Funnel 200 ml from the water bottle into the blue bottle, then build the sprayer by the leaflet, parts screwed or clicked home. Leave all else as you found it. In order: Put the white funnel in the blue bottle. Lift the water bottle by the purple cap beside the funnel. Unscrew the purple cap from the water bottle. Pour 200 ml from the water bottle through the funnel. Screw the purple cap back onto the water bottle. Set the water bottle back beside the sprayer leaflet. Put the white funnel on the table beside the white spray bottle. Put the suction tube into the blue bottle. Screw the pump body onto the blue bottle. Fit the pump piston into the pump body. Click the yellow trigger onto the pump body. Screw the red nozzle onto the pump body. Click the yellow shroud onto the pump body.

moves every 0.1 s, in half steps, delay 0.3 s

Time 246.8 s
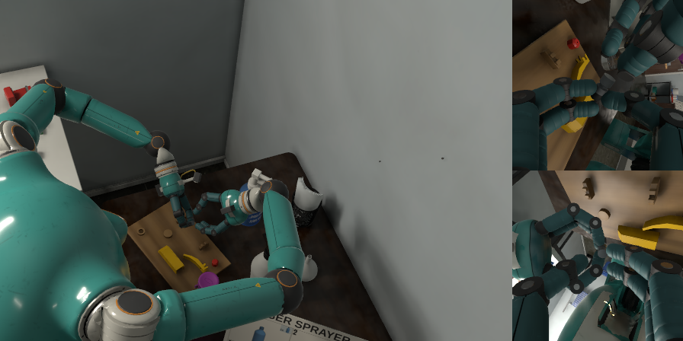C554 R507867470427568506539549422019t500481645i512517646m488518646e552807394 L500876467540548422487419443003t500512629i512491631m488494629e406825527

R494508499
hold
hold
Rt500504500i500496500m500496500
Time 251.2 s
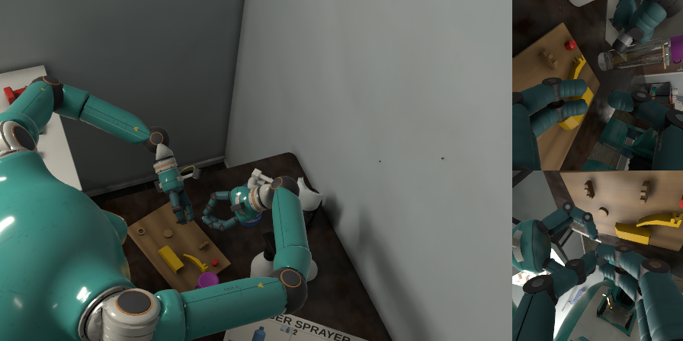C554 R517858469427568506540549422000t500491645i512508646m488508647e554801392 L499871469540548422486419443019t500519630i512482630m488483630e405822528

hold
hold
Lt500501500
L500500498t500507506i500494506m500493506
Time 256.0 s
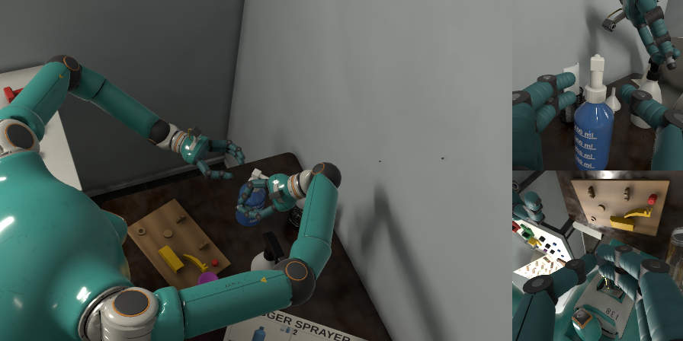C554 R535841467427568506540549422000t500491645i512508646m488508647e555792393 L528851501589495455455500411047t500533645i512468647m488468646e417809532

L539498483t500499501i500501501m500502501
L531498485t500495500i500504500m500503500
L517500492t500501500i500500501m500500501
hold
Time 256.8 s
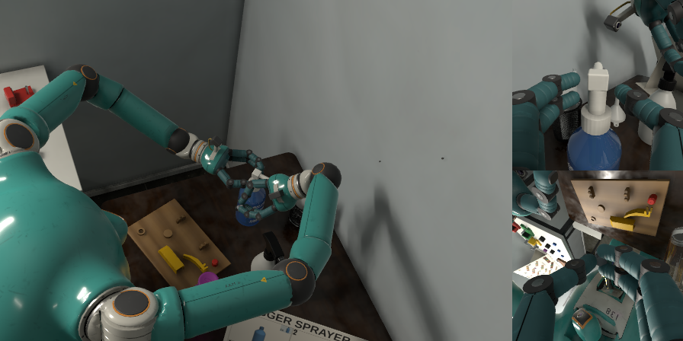C554 R535841467427568506540549422000t500491645i512508646m488508647e555792393 L541850495589495456456501410039t500528645i512473647m488472647e427811529

Lt500494500i500506500m500506500
Lt500494500i500506500m500506500
Lt500494500i500506500m500506500
Lt500494500i500506500m500506500
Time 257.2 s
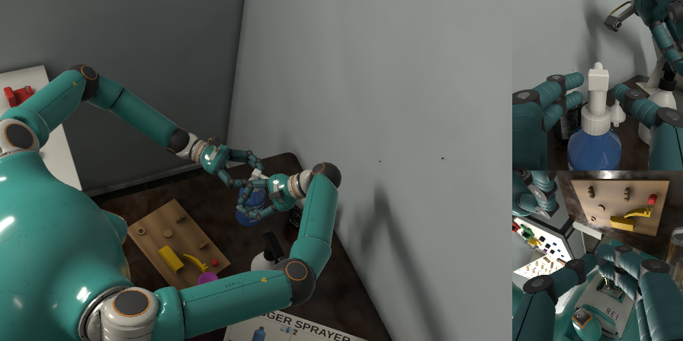C554 R535841467427568506540549422000t500491645i512508646m488508647e555792393 L541850495589495456456501410029t500524646i512479647m488478647e427811529

Lt500494500i500503500m500506500
Lt500498499i500503499m500502499
Lt500487494i500511495m500510496
Lt500476488i500520491m500518492
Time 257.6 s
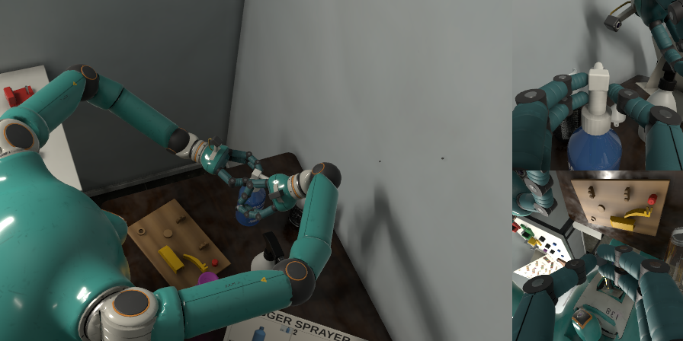C554 R535841467427568506540549422000t500491645i512508646m488508647e555792393 L541850495589495456456501410018t500518646i512484648m488484647e427811529

Lt500468482i500526488m500524488
hold
Lt500470483
L500496500
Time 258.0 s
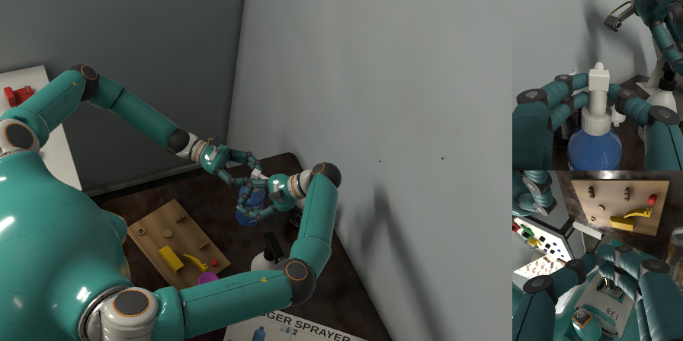C554 R535841467427568506540549422000t500491645i512508646m488508647e555792393 L541850495589495456456501410014t500516645i512485647m488486647e427811529

R500498500504500501500 L500472500500502500500
R499494496511500502500 L497444497500504500500
R499484486527496502500 L493438489500510500500
R497474476544494502500 L489448480500518500500
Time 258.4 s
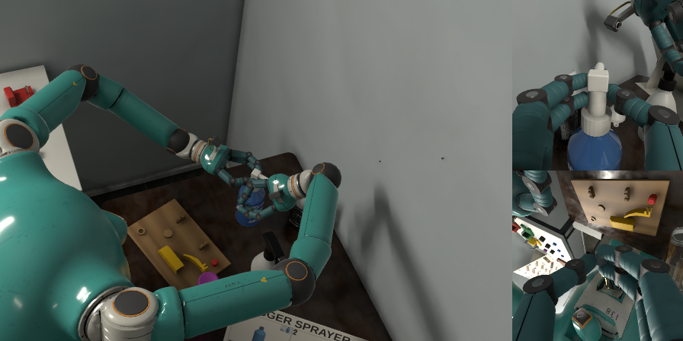C554 R535841467427568506540549423000t500491645i512508646m488508647e555792392 L541850495589495456456500410013t500515645i512485647m488486646e427810530

R498466472558494501500 L488452476500524500500
R499462469564494502500t500505498i500495499m500496498 L485452473500526500500
R499458467567498499500t500506497i500495498m500495497 L483452471500526500500
R497458468567502497500 L483448471500526500500
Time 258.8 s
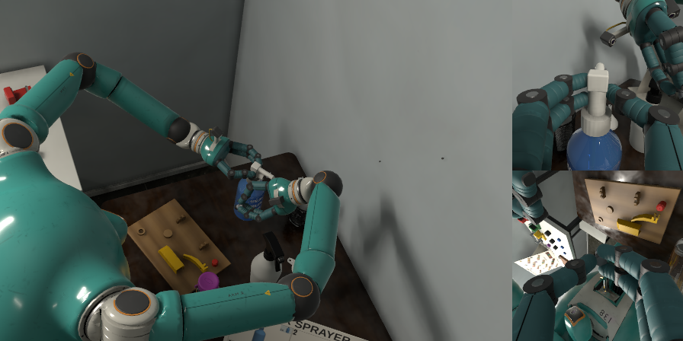C554 R534837464426564520542567439000t500491645i512508646m488508647e559794377 L539837492585495447447501415013t500515645i512485647m488486646e427800532

R497456468567504495500i500494498m500495498e492518395 L483444471500526500500
R497456468566508493500t500506498 L483444469500526500500
R499458469565512489500 L483448471500524500500
R500462471564514485500e467544413 L485452471500522500500
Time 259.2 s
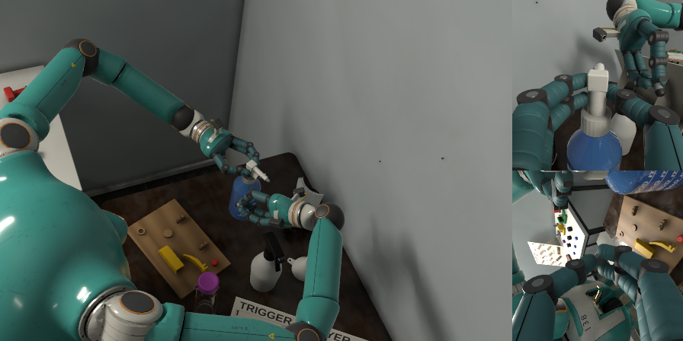C554 R534827458428549549545587479000t500491645i512507646m488508646e559798353 L535826485573495432432500427013t500515645i512485647m488486646e430789533

R498466474563514481500e456572424 L485462471500522500500
R498468474561516480500e448586434 L485470473500520500500
R498470474561518478500 L486474475500518500500
R499472478556520477500 L486478475500516500500
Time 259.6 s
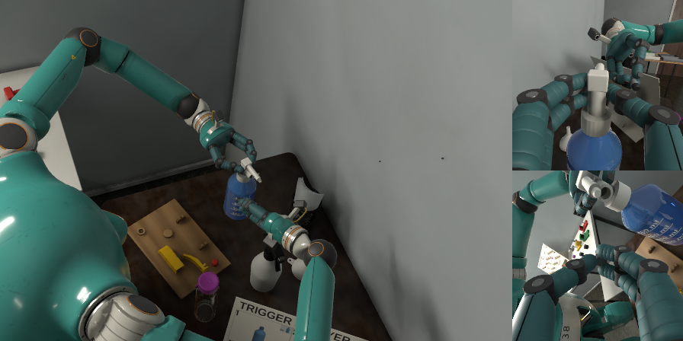C554 R534817452438526574555582517000t500491645i512507647m488507646e552808334 L531815478560495420420500440013t500515645i512485647m488486646e432781532

R501482485536512486500 L490486484500510500500
L497496495
Rt500505498i500496498m500496499
R499502502500500502500t500504498m500497499
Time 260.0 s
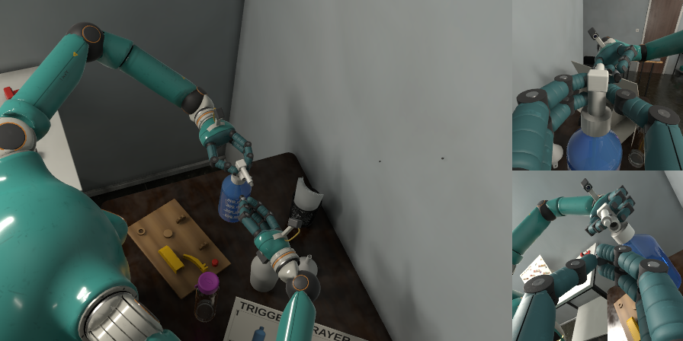C554 R534810447452502587571558538000t500491645i512507647m488507646e541823325 L528810473549496413413500451013t500515645i512485647m488486646e434778532

hold
hold
hold
R504502516502508501500
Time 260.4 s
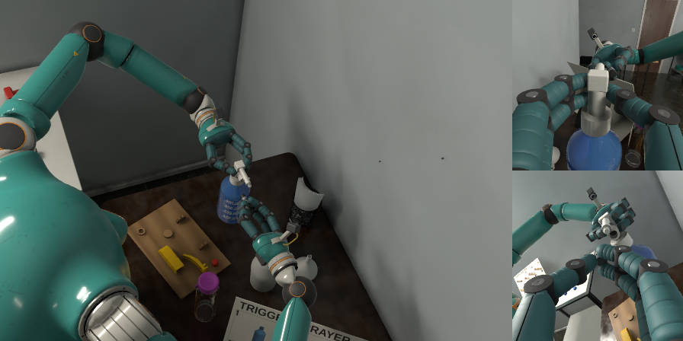C554 R534810447452499588572557540000t500491645i512507646m488508646e541824325 L528810472548496413413500452013t500515645i512485647m488486646e434778531

R505506532504514501500
R504506534504514501500
R501504531504510501500 Lt500472484i500526487m500524488
R496502526502506501500
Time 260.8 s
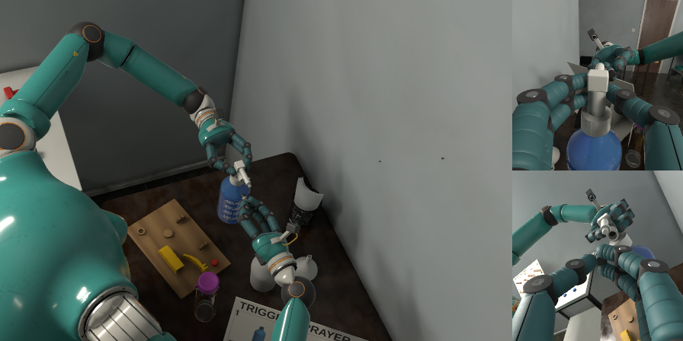C554 R534811449455498589573557538000t500491645i512507646m488508646e541825326 L528810472548496413413500452013t500515645i512485647m488486646e434778531

R493502522
R493500516
R496500509
R497498507
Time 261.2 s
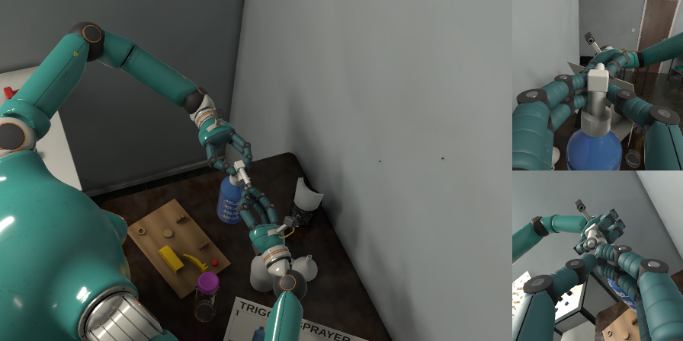C554 R534811456461495592575557534000t500491645i512507646m488508646e542827330 L528810472548496413413500452013t500515645i512485647m488486646e434778531

R497500507
R496500507
R496500507
hold
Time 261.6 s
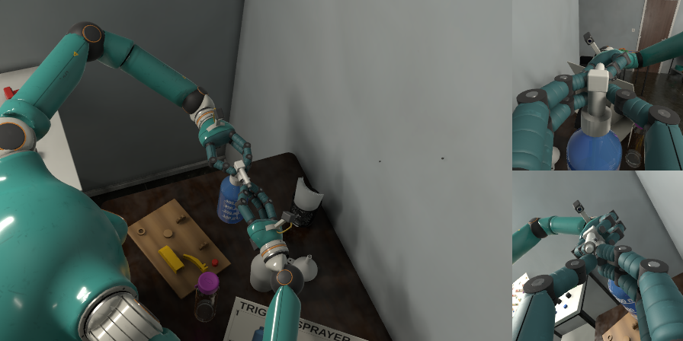C554 R534811458461495592575557534000t500491645i512507646m488508646e542827332 L528810472548496413413500452013t500515645i512485647m488486646e434778531

hold
hold
hold
R499500502
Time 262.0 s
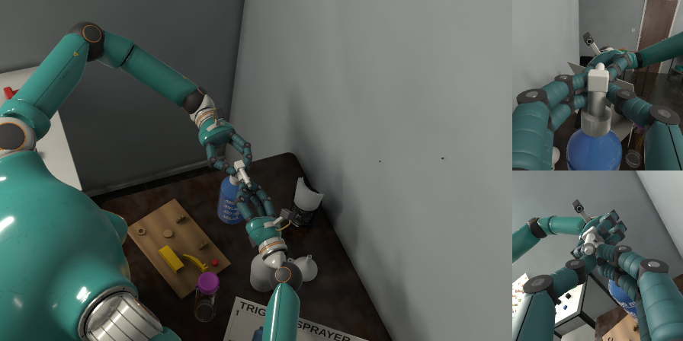C554 R533811459461496592575557534000t500491645i512507646m488508646e543827333 L528810472548496413413500452013t500515645i512485647m488486646e434778531

R497500507
R497498507
R497498505
hold
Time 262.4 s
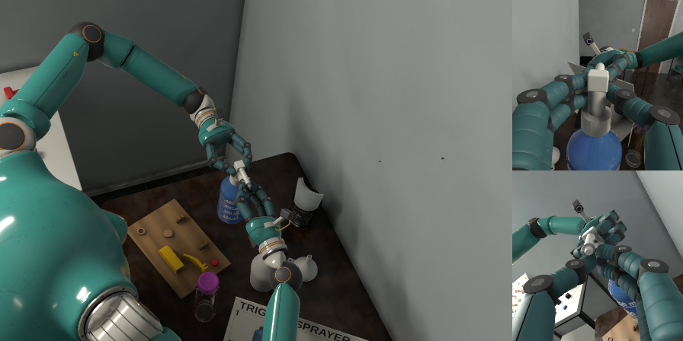C554 R533811460461496592575557534000t500491645i512507646m488508646e543827333 L528810472548496413413500451013t500515645i512485647m488486646e434778531

Ri500497499
R500500500t500501499i500500499m500500499
Rt500496500i500505500m500505500
Rt500492501i500509500m500508500
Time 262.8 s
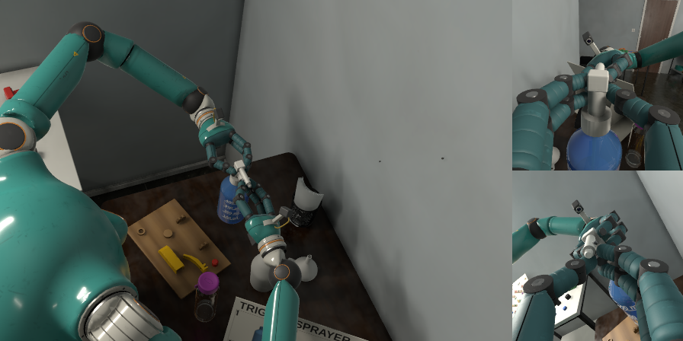C554 R532811461461496592575557534000t500491645i512507646m488508646e543827334 L528810472548496413413500451013t500515645i512485647m488486646e434778531

Rt500492501m500508501
Ri500508501m500508501
Ri500506501
Ri500502500m500502500 L500498500
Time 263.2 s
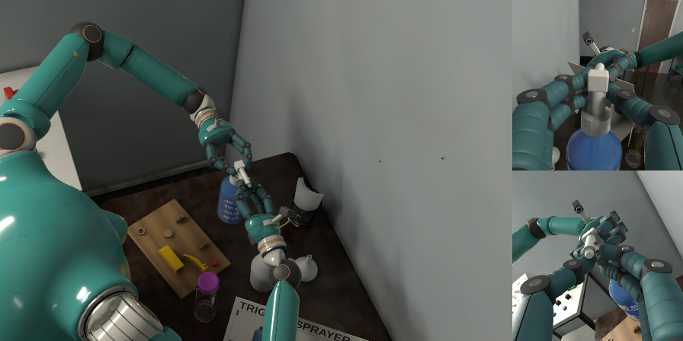C554 R532811461461496592575557534009t500486645i512512646m488512646e543827334 L528810472549496413413500451013t500515645i512485647m488486646e434778531

R500500498t500501500i500499500m500499500
R505502486t500501500i500498500m500498500
R513502474t500504500i500496500m500496500
R514506482t500505500i500495500m500495500
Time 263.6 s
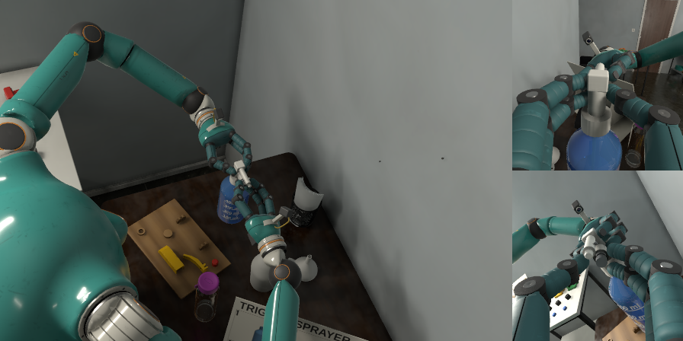C554 R532811461461496592575557534019t500482646i512518647m488518647e543827334 L528810472548496413413500451013t500515645i512485647m488486646e434778531

R509510496t500505500i500494500m500494500
R504506507t500505500i500494500m500494500
R498500511t500505500i500494500m500494500
R496498509t500505500i500494500m500494500
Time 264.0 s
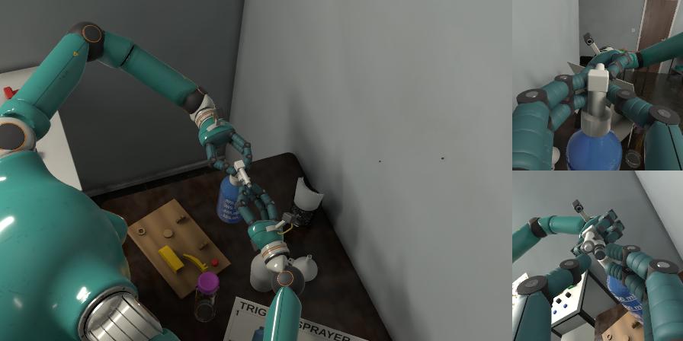C554 R535812457461496592575557534010t500486646i512514647m488514647e541828331 L528810472548496413413500452013t500515645i512485647m488486646e434778531

R496500507t500501500i500499500m500499500
R497500505t500504498i500496498m500496498
R499500502t500507497i500494497m500494497
Rt500507497i500494498m500494498
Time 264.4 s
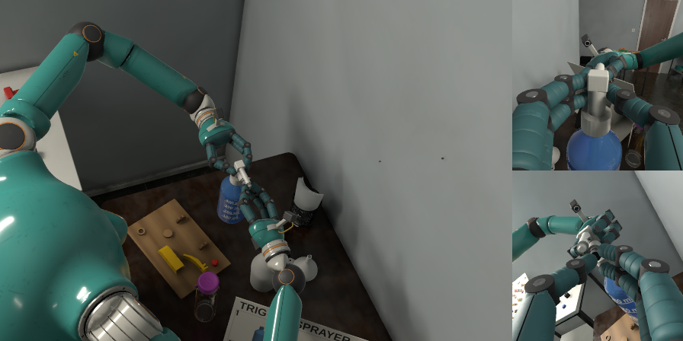C554 R535813459461496592575557534000t500492646i512507647m488507647e542828333 L528810472548496413413500451013t500515645i512485647m488486646e434778531

hold
hold
hold
hold
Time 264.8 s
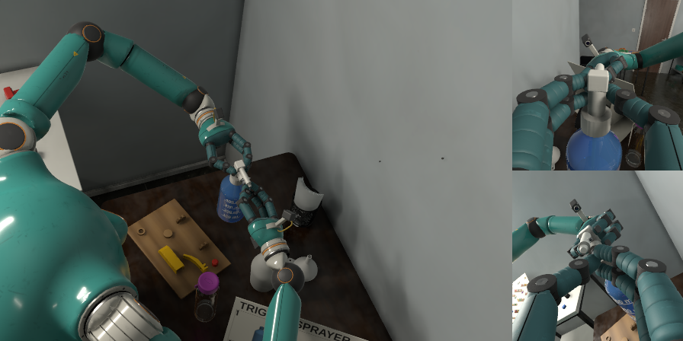C554 R534813459461496592575557534000t500495644i512504646m488504646e542828333 L528810473549496413413500451013t500515645i512485647m488486646e434778531

hold
R499500502
R499500504
R499500504
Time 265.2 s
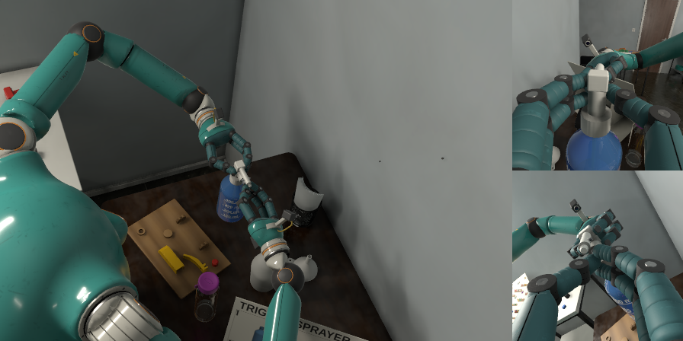C554 R534813459461496592575557534000t500495644i512504646m488504646e542828333 L528810473549496413413500451013t500515645i512485647m488486646e434778531

hold
hold
L487496526t500472485i500527487
R498502500499500496500 L475494553
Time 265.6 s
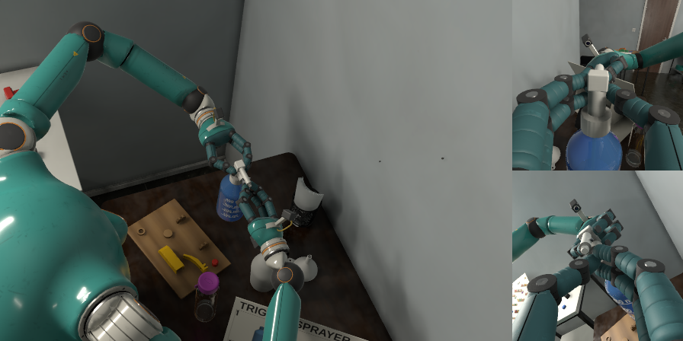C554 R534813460461495592574557534000t500495644i512503646m488503646e542828334 L528810473549496413413500451013t500515645i512485647m488486646e434778531

R489508498499494480500t500503499i500499499m500499499 L475498553
R480514494499486461500t500497500i500503500m500503500 L484498537
R471526488498478437500t500494501i500507501m500507501e525458502 L490498521
R461536484497472417500t500494501 L494496512
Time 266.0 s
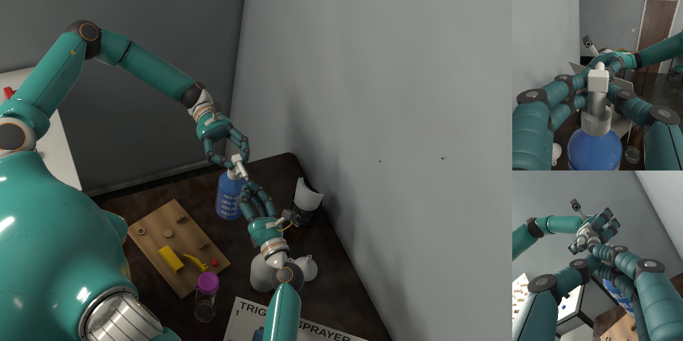C554 R534813460460497592576555535000t500495644i512503646m488503646e543827334 L525810480549496413413500451013t500515645i512485647m488486646e430777533

R456538486496470411500t500495501i500505501m500505501
R454538486495468409500t500496500i500504500m500504500 L497498503
R456540486498464410500
R458542485499460414500t500498500i500502500m500502500 L497500503
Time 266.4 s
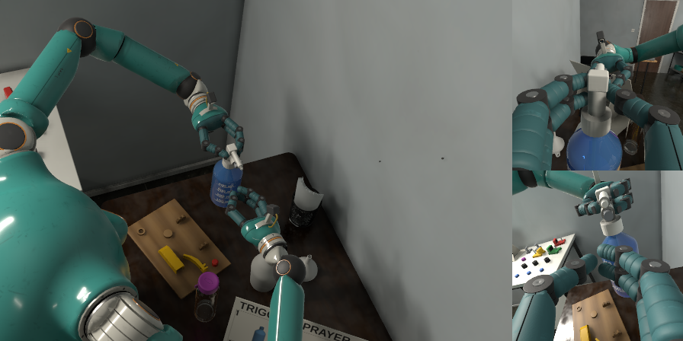C554 R526820457450523584587512548003t500489645i512510647m488510647e549817335 L523809484549496413413500451013t500515645i512485647m488486646e428777533

R460544487498456420500
R463546490499450424500t500498500i500502500m500502500 L498498500
R463548492498442429500 L498496500
R465548492497438433500i500502500 L497496503
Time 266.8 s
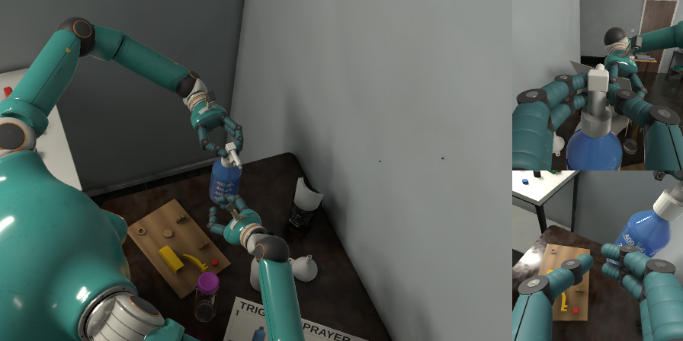C554 R516830454455557569560462570009t500486645i512513647m488513646e555807342 L522809485548496413413500452013t500515645i512485647m488486646e428777533

R470550493494432440500m500501500
R474554496491426445500t500499500i500501500m500501500
R477556497490422447500m500501500 L498500500
R477556499491418451500t500498500i500501500m500502500e498490589 L498498500
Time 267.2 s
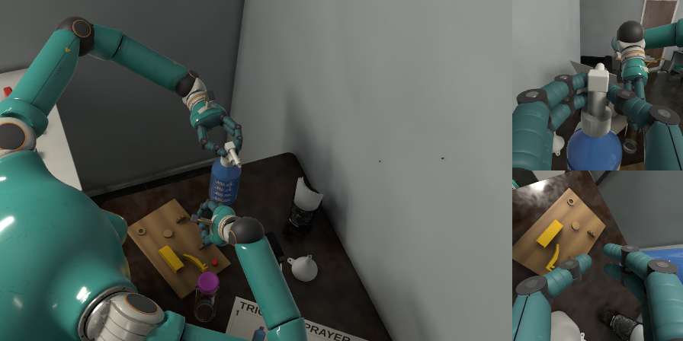C554 R509842452466580550498447585013t500485645i512514647m488514647e558806357 L522809485548496413413500451013t500515645i512485647m488486646e427776533

R482556500492416455500t500499500m500501500 L496498501e502494500
R486554501492414459500
R490554502496412466500
R495554503497410470500 L498498500
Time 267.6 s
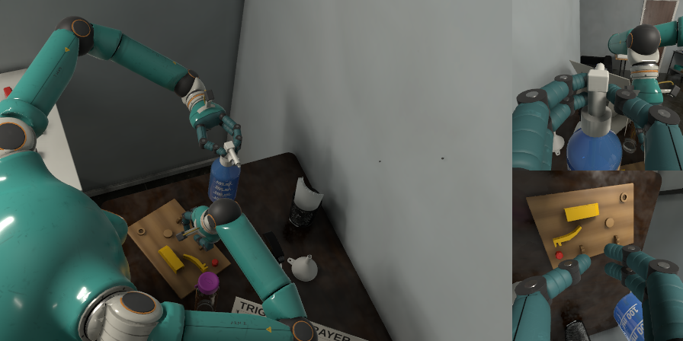C554 R504854451477594525433466566015t500483645i512515647m488516647e557804375 L521809485548496413413500452013t500515645i512485647m488486646e427776533

R501552506497408476500
R506550507495408481500t500499500i500501500m500501500
R508550508496406484500 L498498500
R511550510495404489500
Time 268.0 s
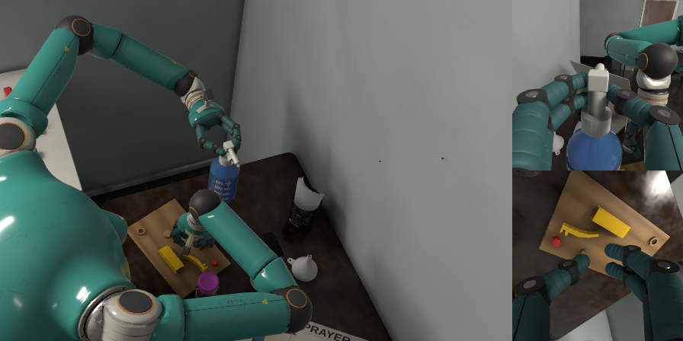C554 R503867451491599511401490507016t500483645i512516647m488516647e555805387 L521809485548496413413500451013t500515645i512485647m488486646e427775534

R512548509496402491500
R512544507496410491500
R507528504499444494500
R502508501500480498500
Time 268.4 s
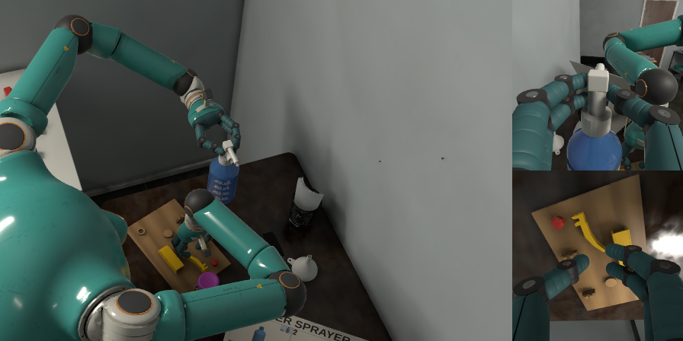C554 R505878453497600502420499440017t500482645i512517647m488517647e552805394 L520809485548496413413500451013t500515645i512485647m488486646e427775534

hold
hold
hold
R500520502i500499500
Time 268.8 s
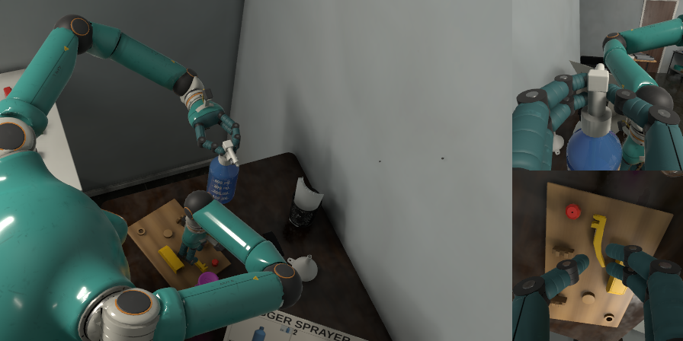C554 R507883454500600500446500416018t500482645i512517647m488517647e551805396 L520809485548496413413500451013t500515645i512485647m488486646e427775534

R500540502t500503499i500497499m500497499
R500542500t500499500i500499500m500499500
R500532502501500498500t500503499i500498499m500498499
R500524502t500500501i500501500m500501500
